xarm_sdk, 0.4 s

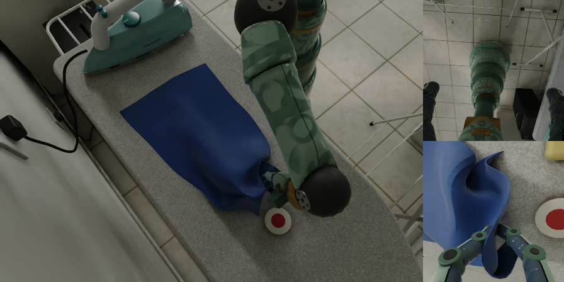R 353 -486 961, -33 -2 -94, 94 0 -33, 0, tips 0 -2 97, 0 6 99. L 357 -25 1234, 0 0 -100, 0 -100 0, 83, tips 0 50 96, 0 -49 97. Camera 383 -651 1533, -27 23 -94, 63 77 1
right.set_servo_cartesian([352.6, -486.1, 961.0, -160.7, 1.1, 90.2])
right.set_gripper_position(0)
right.move_thumb(0.0, -2.4, 96.9)
right.move_index(0.0, 5.8, 99.5)
left.set_servo_cartesian([357.4, -25.4, 1233.6, -179.9, 0.1, 0.0])
left.set_gripper_position(850)
left.move_thumb(0.0, 49.7, 96.4)
left.move_index(0.0, -49.3, 96.7)

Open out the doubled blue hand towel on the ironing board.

right.set_servo_cartesian([345.1, -484.3, 942.5, -162.5, 0.4, 90.2])
right.move_thumb(0.0, 16.6, 84.7)
right.move_index(0.0, -24.6, 78.2)
left.set_servo_cartesian([357.5, -25.4, 1233.6, -179.9, 0.1, 0.0])
